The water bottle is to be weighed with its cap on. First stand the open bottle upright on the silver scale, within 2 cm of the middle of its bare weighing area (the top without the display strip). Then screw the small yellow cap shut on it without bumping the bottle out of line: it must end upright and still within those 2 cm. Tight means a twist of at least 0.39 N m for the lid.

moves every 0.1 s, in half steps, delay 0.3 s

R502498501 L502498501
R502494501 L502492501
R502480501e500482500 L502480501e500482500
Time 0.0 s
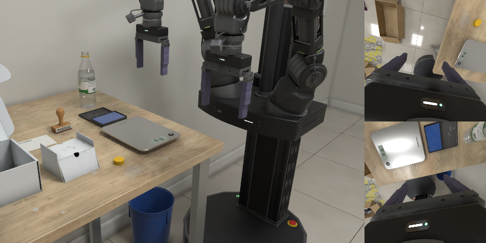C523 R480591566500600500426500568110e517512641 L533591478500600500426500568110e594518536

R502462501e500464500 L502464501e500464500
R502452501e500456500 L503452502e500456500
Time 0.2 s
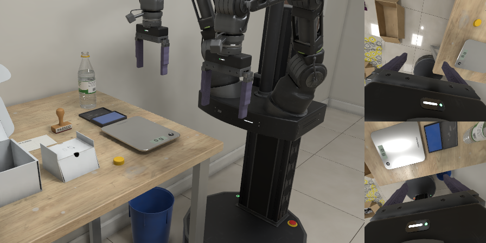C523 R480590566500600500426500568110e517512641 L533591477500600500426500568110e594518536

R502450501e500458500 L503448502e500458500
R502452501e500458500 L502452501e498460499
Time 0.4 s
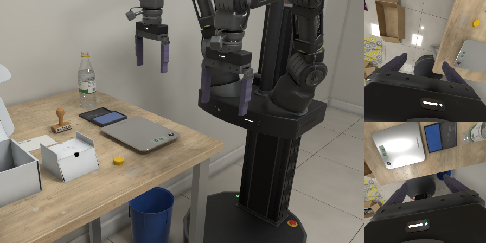C523 R480587566500600500426500568110e517511641 L533588477500600500426500568110e594516536

R501460503e500460500 L500460500e498460499
R502470501e498460499 L502472501e498460499
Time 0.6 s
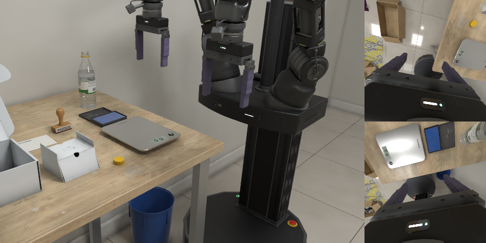C523 R480582566500600500426500568110e517506641 L533582478500600500426500568110e594511536

R502486501e499474497 L502486501e498476499
hold
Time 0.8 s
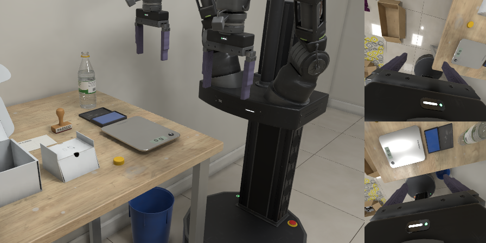C523 R480577566500600500426500568110e517502641 L533577477500600500426500568110e594507536

hold
hold
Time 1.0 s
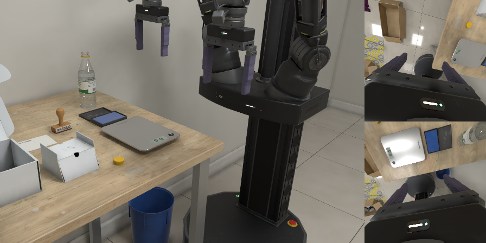C523 R480575566500600500426500568110e517497641 L533575477500600500426500568110e594502536

hold
R484508516491498508500 L481514505495504504495
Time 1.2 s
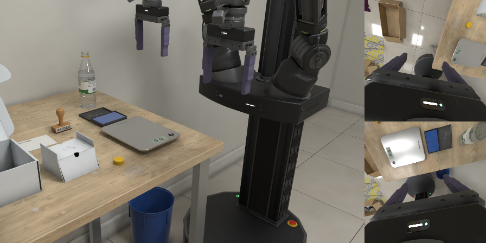C523 R480575566500600500426500568110e517496641 L533575477500600500426500568110e594501536

R461522531481494517500 L455532506490506510486
R438536547472492525500 L429548510485510514500
R422544559463490532500 L411562511482514520477
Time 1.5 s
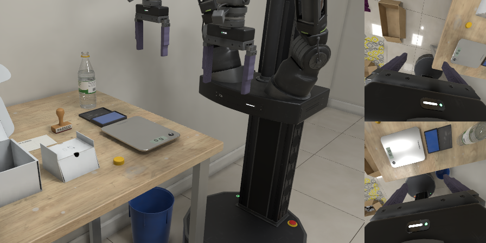C523 R480575566500600500426500568110e517496641 L533575477500600500426500568110e594502536

R415546564458488533500 L400570514480514523500
R416544562457488535497 L399568515480514523477
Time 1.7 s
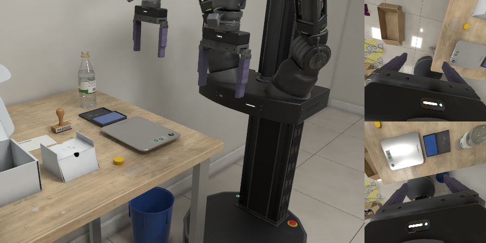C523 R475577569494600493425500566110e519496647 L528578478497600497428500569110e593501537

R427540555461490531500 L410560512483514522500
R438534547464492526500e512520544 L422552511485512522500
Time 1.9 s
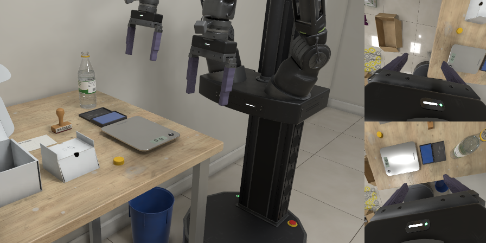C523 R467582575484596479422500563110e524497657 L519585479490599490432500573100e590502538

R443528543468492523496e493526544 L429546510486510520492
R444522544471494522500e479540560 L437542510488508516500
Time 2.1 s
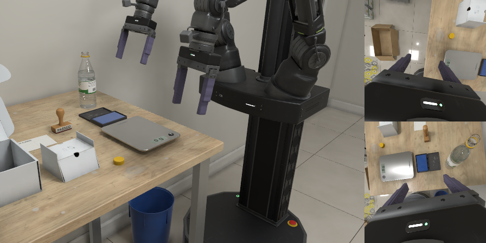C523 R457587581474589463419501559110e529499665 L508593480482597484435501576082e586504538

R451522541473494519500e470562580 L443538511491508516500
R455522538476494518500e467588594 L444536509491510516494
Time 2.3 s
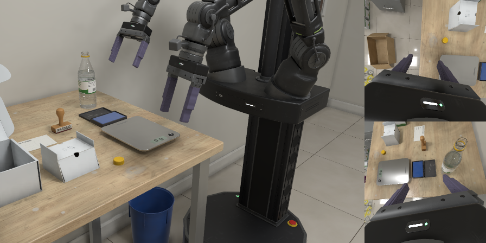C523 R450592586468581450417501556107e531501670 L499599481474594480439500579077e583505538

R455524538474494517500 L442538508490510517500
R453526542471494518500 L439542509490508517497
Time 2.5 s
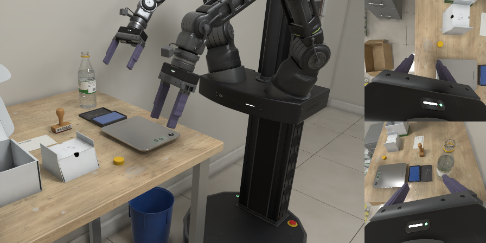C523 R444594591463572441416501554106e528505676 L491604482468592476441501581069e579507539

R457526538475494516500 L447538508491508516500
R470520529481496510500 L459528507493506512500
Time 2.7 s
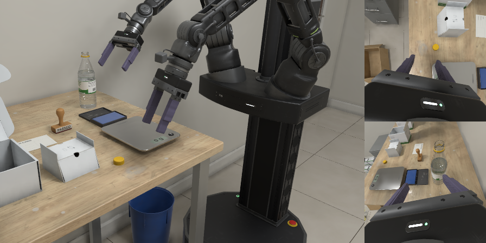C523 R438597595460563433414500551106e525515687 L485608483462589475445500583063e576509539

R484510516490498506500 L478514501495504509500
R496502507496500502500 L493504500
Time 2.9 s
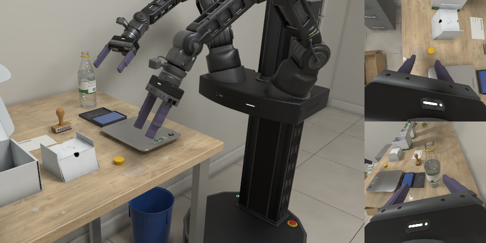C523 R433600599458552426413500549106e522531699 L478613484456586473447500585060e572512538

hold
hold
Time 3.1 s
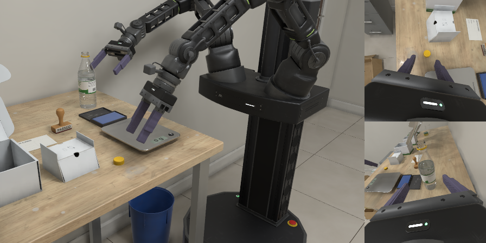C523 R429603602458544421412500547106e521543704 L473616485452583472449500586060e569515538

hold
R503498499
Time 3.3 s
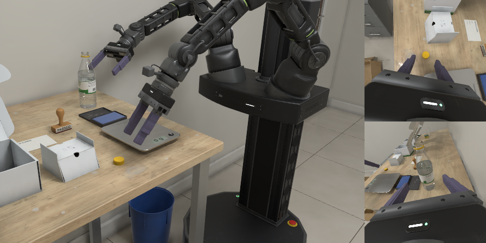C523 R428603603458542420412500547106e521546705 L472617485451582471450500587060e569515538

hold
L504496500
hold
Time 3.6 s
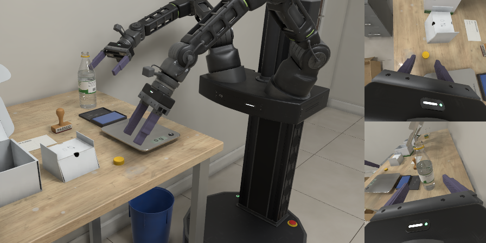C523 R428603603457543420412500547106e521546705 L472617485450582471450500587060e568515538

hold
R501498498499500502503 L503500499500500500503
R491506488 L493512496
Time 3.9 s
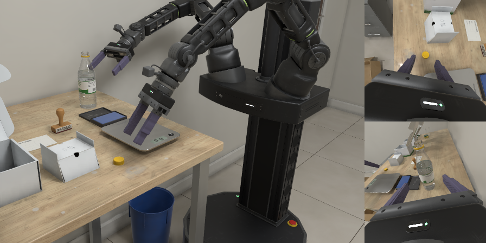C523 R428603603457543420412500547106e521546705 L472617485450582471450500587060e569515538

R481514473500500500495 L482526492500500500494
R471522458 L471540486
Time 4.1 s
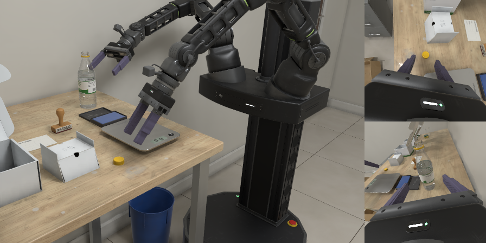C523 R428603603457543420412500547106e521546705 L472617485450582471450500587060e569515538

R467526449500500500489 L468544484502500501487
R470528444 L472542484
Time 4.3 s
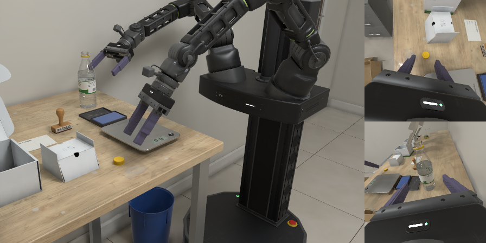C523 R427604602457542420412500547106e519547705 L471618485451582471450500587060e568516538

R472526445502502501488 L477534487499500502491
R475524451 L484526491
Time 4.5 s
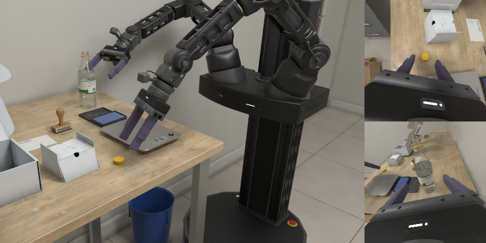C523 R425606599458542420412500547108e513548703 L469621484451582471450500587063e564520536

R479520460 L491518492
R486514471500500500500 L496508495
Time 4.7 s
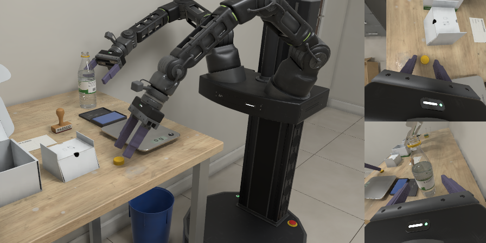C523 R421609593458542420412501547098e506551700 L465626482451582472450500587053e561526534

R491508479
R497504489
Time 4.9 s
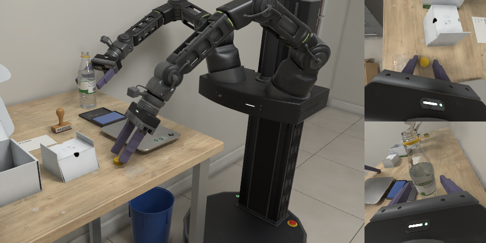C523 R417612587457542420412500547090e500552697 L463630480451582471450500587048e559529534

R501500498500500500503
hold
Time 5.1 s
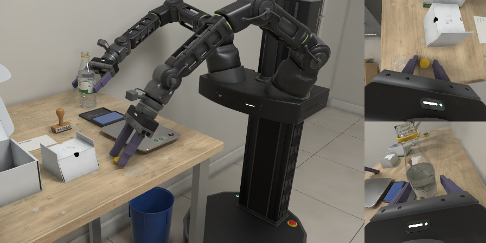C523 R415615582457542420412500547090e496553695 L461632479451582471450500587048e558531533

hold
R503496499500500500497
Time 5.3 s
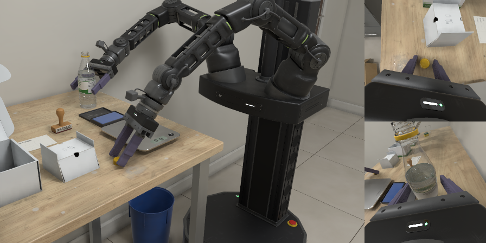C523 R414616580458542420412500547090e495554694 L461632480450582471450500587048e558531533

hold
hold
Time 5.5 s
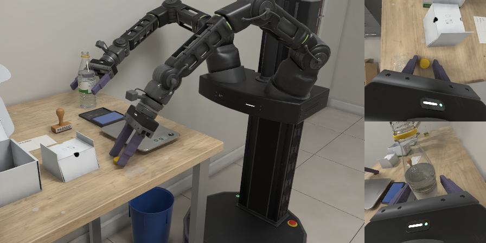C523 R414616580458542420412500547090e495554694 L461632480450582471450500587048e558530533

hold
hold
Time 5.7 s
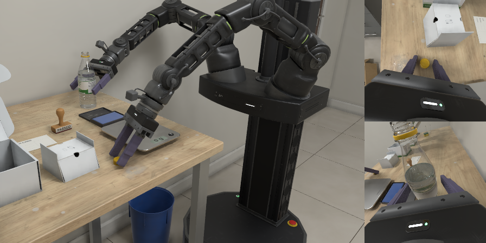C523 R414616580458542420412500547093e495554694 L461632480450582471450500587048e558530533

hold
R504496500
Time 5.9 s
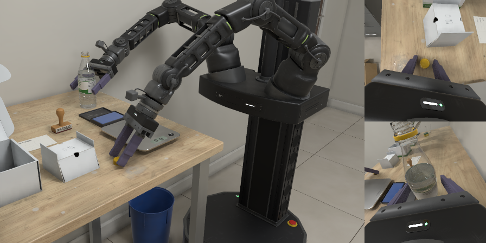C523 R414616580458542420412501547090e495554694 L461632480450582471450500587048e558531533

R506496501
hold
hold
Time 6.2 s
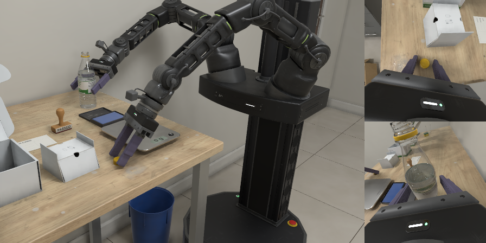C523 R414616580458542420412500547088e495554694 L461632480450582471450500587048e558530533

hold
R502498501500500500467 L503498499500500500470
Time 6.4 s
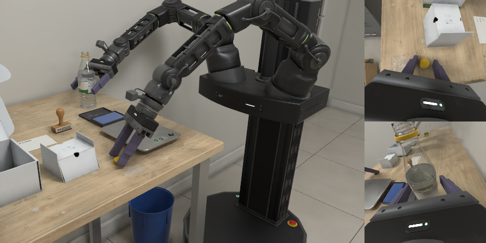C523 R414615580458542420412501547088e495554694 L461632480450582471450500587048e558530533

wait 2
L503498502
hold
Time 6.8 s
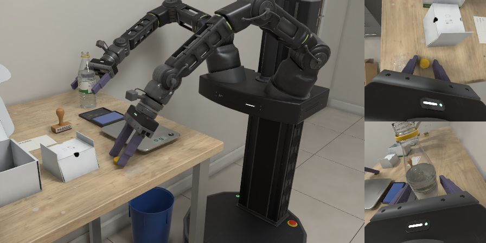C523 R414615581458542420412500547088e495554694 L461632480450582471450500587048e558531533

hold
hold
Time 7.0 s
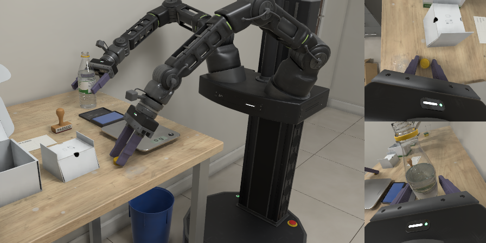C523 R414615581458542420412501547078e495554694 L461632479451582471450500587035e558531533

hold
R503490499 L503490499
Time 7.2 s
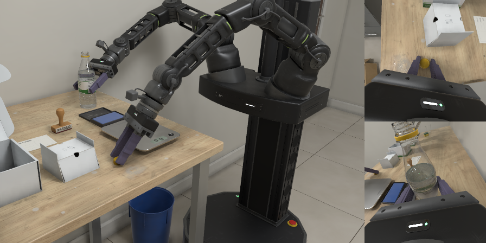C523 R414615581458542420412501547063e495554694 L462632480451582471450500587031e558530533

R503476499 L503476499
R503462499501500503490 L502464501
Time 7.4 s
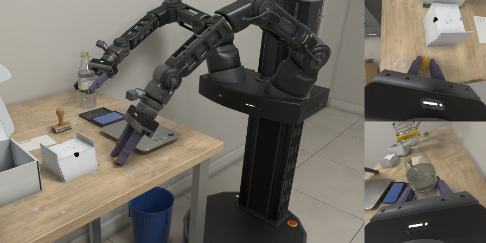C523 R414615581458542420412501547061e495554694 L462632480451582471450500587030e558530533

R504454500 L503458502
R504454500 L504460500
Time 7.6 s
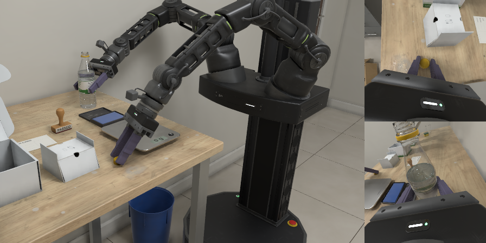C523 R414615581458542420412501547061e495553694 L461631480451582471450500587030e558530533

R504462500 L503466499
R503474499 L503476499
